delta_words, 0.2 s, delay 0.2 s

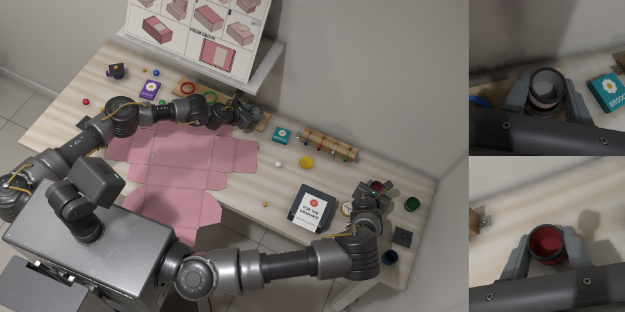R 520 1337 633, 46 58 68, 83 0 -56, 41. L 114 1310 919, 69 54 48, 57 0 -82, 41. Camera 2138, 2 87 49, 100 -3 0

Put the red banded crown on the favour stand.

R right 0 tipaway 0 close 6 L down 3 near 1 close 6
